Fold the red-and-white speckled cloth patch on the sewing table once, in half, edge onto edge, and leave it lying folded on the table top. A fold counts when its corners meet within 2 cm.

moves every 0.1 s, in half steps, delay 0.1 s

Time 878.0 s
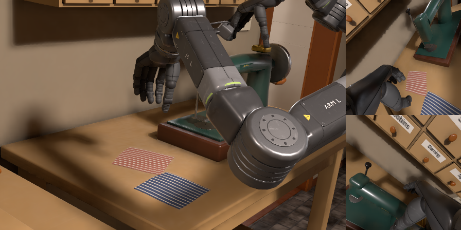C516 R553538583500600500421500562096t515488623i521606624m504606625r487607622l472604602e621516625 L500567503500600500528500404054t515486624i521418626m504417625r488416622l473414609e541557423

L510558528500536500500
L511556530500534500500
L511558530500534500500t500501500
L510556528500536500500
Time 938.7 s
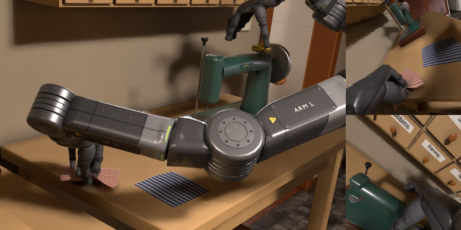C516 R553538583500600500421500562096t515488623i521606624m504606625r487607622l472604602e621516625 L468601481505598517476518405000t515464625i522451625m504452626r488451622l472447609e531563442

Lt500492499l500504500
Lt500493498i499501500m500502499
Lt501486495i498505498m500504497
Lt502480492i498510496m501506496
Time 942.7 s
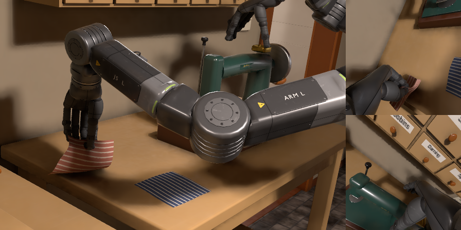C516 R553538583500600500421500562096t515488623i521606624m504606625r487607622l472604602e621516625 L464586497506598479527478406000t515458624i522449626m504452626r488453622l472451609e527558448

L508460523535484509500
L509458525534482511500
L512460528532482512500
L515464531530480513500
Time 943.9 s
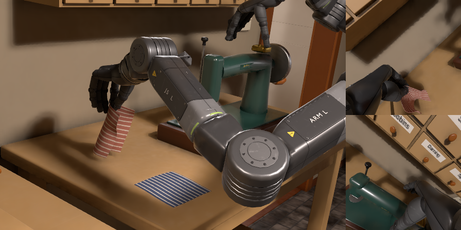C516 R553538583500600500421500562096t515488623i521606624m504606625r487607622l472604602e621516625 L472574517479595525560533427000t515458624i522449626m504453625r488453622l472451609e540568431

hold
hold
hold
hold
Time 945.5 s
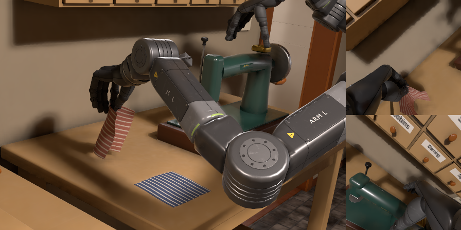C516 R553538583500600500421500562096t515488623i521606624m504606625r487607622l472604602e621516625 L472574517479595525560533427000t515458624i522449626m504453625r488453622l472451609e540568431

hold
hold
hold
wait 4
L503500501506500506500e509500488
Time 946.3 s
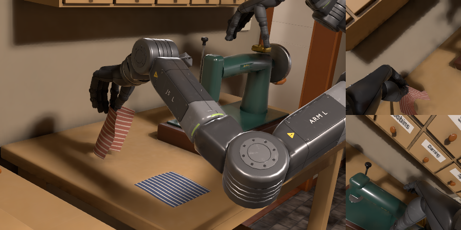C516 R553538583500600500421500562096t515488623i521606624m504606625r487607622l472604602e621516625 L472574517479595525560533427000t515458624i522449626m504453625r488453622l472451609e540568431

L503506501513500512500
L504516501521500516500
L504524501524500519500
L507532495518498515500
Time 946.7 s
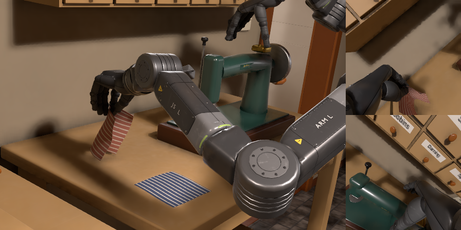C516 R553538583500600500421500562096t515488623i521606624m504606625r487607622l472604602e621516625 L472578518468587539555550433000t515458624i522450626m504453625r488453622l472451609e546572426

L511536488
L516534484
L519532481
L520530478497500499500
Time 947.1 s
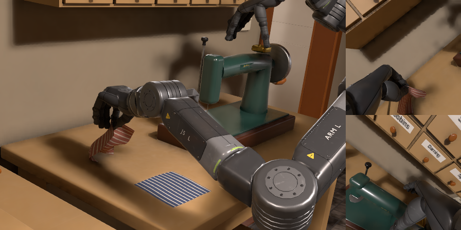C516 R553538583500600500421500562096t515488623i521606624m504606625r487607622l472604602e621516625 L475586514467586540555552435000t515458624i522450626m504453625r488453622l472451609e552576423

L522530477495502498500
L522526477491502493500
L524524477485500488500
L523522475482500485500
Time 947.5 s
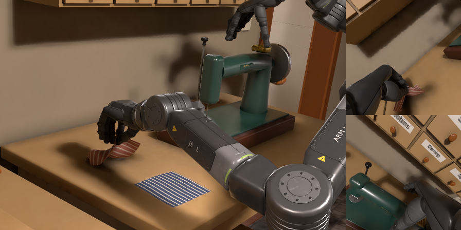C516 R553538583500600500421500562096t515488623i521606624m504606625r487607622l472604602e621516625 L479592509472590533558543430000t515458624i522450626m504453625r488453622l472451609e556575419

L521518476479500484500
L519514481481500483500
L514508486485500486500
L508502493491500493500
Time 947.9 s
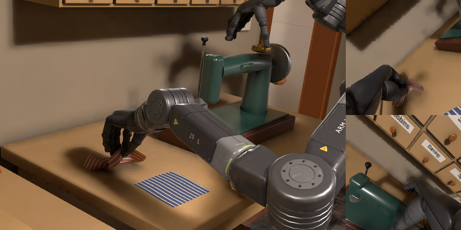C516 R553538583500600500421500562096t515488623i521606624m504606625r487607622l472604602e621516625 L482596505482596522561528426000t515458624i522449626m504453625r488453622l472451609e554569416

hold
hold
hold
L502488499492494494500
L499480498485490488500
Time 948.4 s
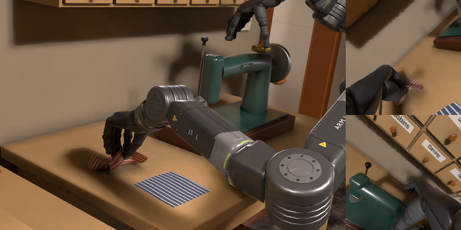C516 R553538583500600500421500562096t515488623i521606624m504606625r487607622l472604602e621516625 L483595504484597519563525426000t515458624i522449626m504453625r488453622l472451609e553567417

L496474499479486484500
L494480500478486480500
L489484500477486478500
L486492503477486476500
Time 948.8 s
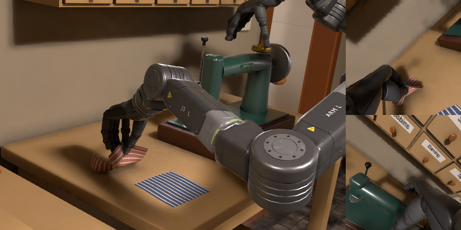C516 R553538583500600500421500562096t515488623i521606624m504606625r487607622l472604602e621516625 L481592504494600505571508430000t516457624i522449626m504453625r488453622l472451609e544561422

L484494508477486476500
L481496513477488476500
L482496515478490474500
L479498514478492474500
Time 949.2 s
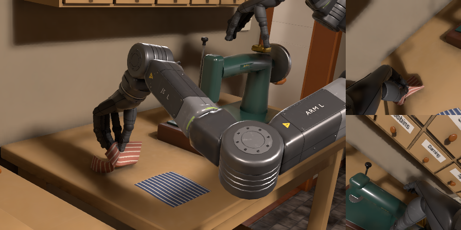C516 R553538583500600500421500562096t515488623i521606624m504606625r487607622l472604602e621516625 L478592505516598488577480439000t516457624i522448626m504453625r488453622l472451609e534565438

L479502514478492474500
L479506514478494474500
L484508514482494479500
L487506511486496484500
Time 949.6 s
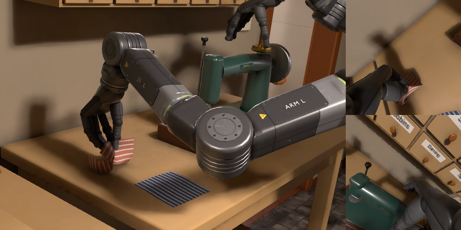C516 R553538583500600500421500562096t515488623i521606624m504606625r487607622l472604602e621516625 L474593507533591476574459446000t516457624i522448626m504453625r488453622l472451609e526563454

L494502506490498491500
hold
hold
hold
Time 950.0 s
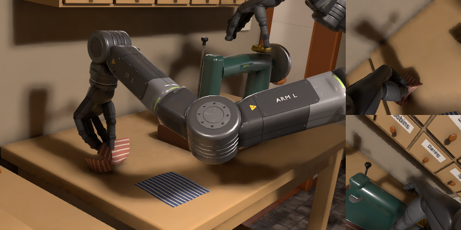C516 R553538583500600500421500562096t515488623i521606624m504606625r487607622l472604602e621516625 L473594508539588472572452450000t516457624i522448626m504453625r488453622l472451609e525562459

hold
hold
L503486503508502510500
L504472505515502518500
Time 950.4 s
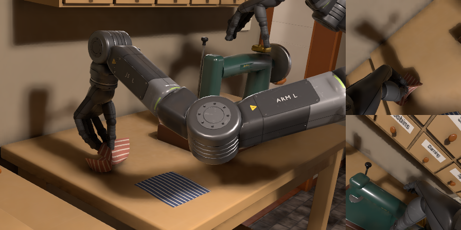C516 R553538583500600500421500562096t515488623i521606624m504606625r487607622l472604602e621516625 L473593508537589473573455449000t516457624i522448626m504453625r488453622l472451609e525563457

L504462505519502525500
L505460507521502529500
L503460509523502530500
L504462511523502528500
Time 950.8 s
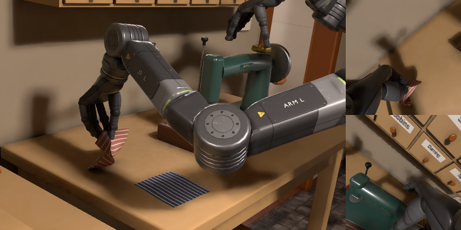C516 R553538583500600500421500562096t515488623i521606624m504606625r487607622l472604602e621516625 L472586510518598487579478442000t516457624i522449626m504453625r488453622l472451609e529564448

L503464514522506526500
L501464515523510528500
L501464515520514527500
L503468514520518527500
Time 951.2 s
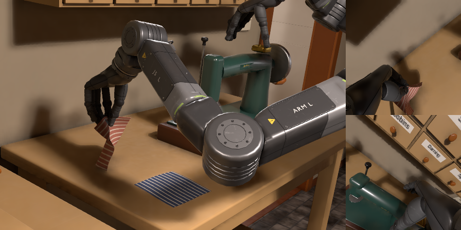C516 R553538583500600500421500562096t515488623i521606624m504606625r487607622l472604602e621516625 L471578514495600503575506435000t516457624i522449626m504453625r488453622l472451609e532564440

L502472512520518527500
L500476513518518527500
L500480513518516527500
L503488514518516527500
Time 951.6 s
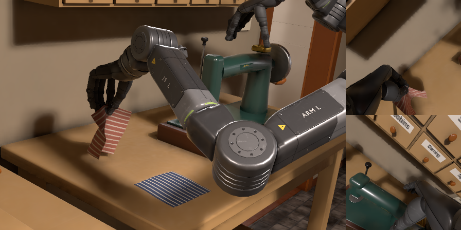C516 R553538583500600500421500562096t515488623i521606624m504606625r487607622l472604602e621516625 L470574517477596518563529428000t515458624i522450626m504453625r488453622l472451609e537566434

L502492512519514529500
L501492510517512530500
L503494509517512530500
L503496509517512530500
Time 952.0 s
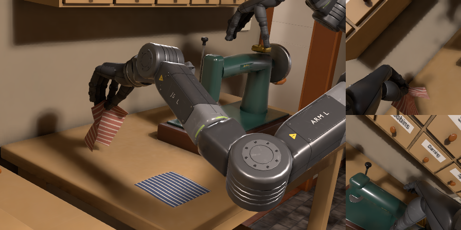C516 R553538583500600500421500562096t515488623i521606624m504606625r487607622l472604602e621516625 L469572520459586532548550428000t515458624i522450625m504453625r488453622l472451609e542569428

L501498510516512533500
L501498508516510533500
L502498506512508528500
L504500505509506520500
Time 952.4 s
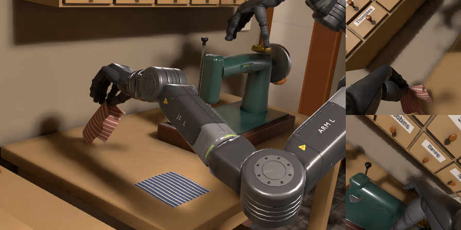C516 R553538583500600500421500562096t515488623i521606624m504606625r487607622l472604602e621516625 L469572522445572543530565430000t515458624i522451625m504453625r488453622l472451609e547574426

L503498503507504513500
hold
hold
hold
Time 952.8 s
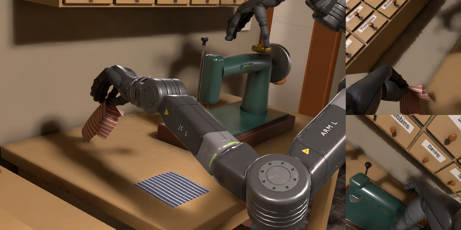C516 R553538583500600500421500562096t515488623i521606624m504606625r487607622l472604602e621516625 L469572522443569545527567431000t515458624i522451625m504453625r488453622l472451609e549574425

hold
L503496501
hold
hold
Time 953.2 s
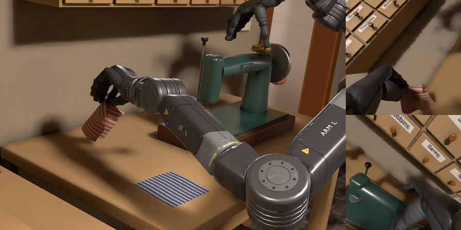C516 R553538583500600500421500562096t515488623i521606624m504606625r487607622l472604602e621516625 L469572522443569545527567431000t515458624i522451625m504453625r488453622l472451609e548574425

hold
hold
hold
hold
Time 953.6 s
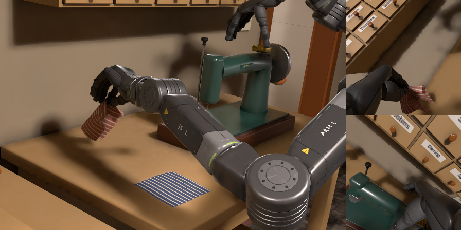C516 R553538583500600500421500562096t515488623i521606624m504606625r487607622l472604602e621516625 L469572522443569545527567431000t515458624i522451625m504453625r488453622l472451609e548574425

hold
hold
hold
hold
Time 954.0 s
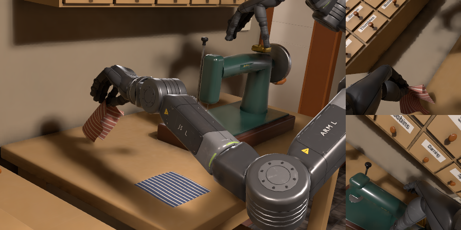C516 R553538583500600500421500562096t515488623i521606624m504606625r487607622l472604602e621516625 L469572522443569545527567431000t515458624i522451625m504453625r488453622l472451609e548574425

hold
hold
hold
hold
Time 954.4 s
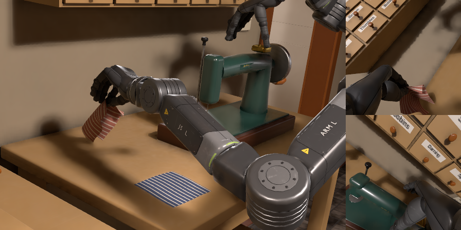C516 R553538583500600500421500562096t515488623i521606624m504606625r487607622l472604602e621516625 L469572522443569545527567431000t515458624i522451625m504453625r488453622l472451609e548574425

hold
hold
L491498510
L481502519
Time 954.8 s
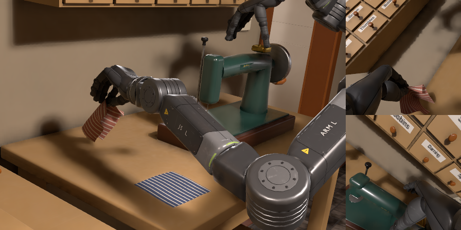C516 R553538583500600500421500562096t515488623i521606624m504606625r487607622l472604602e621516625 L467572524443569545527567431000t515458624i522451625m504453625r488453622l472451609e548574426

L476512523
L481524519501500504500
L498534505504500505500
L516538490504500505500
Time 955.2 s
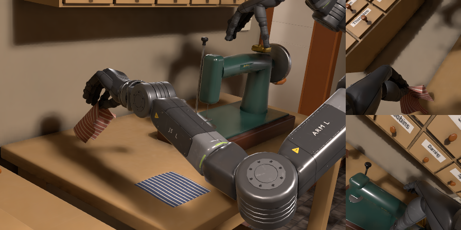C516 R553538583500600500421500562096t515488623i521606624m504606625r487607622l472604602e621516625 L464578526442567546526569432000t515458624i522451625m504453625r488453622l472451609e546577430

L527540482
L529538479
L529534479499498498500
L531530479499498496500
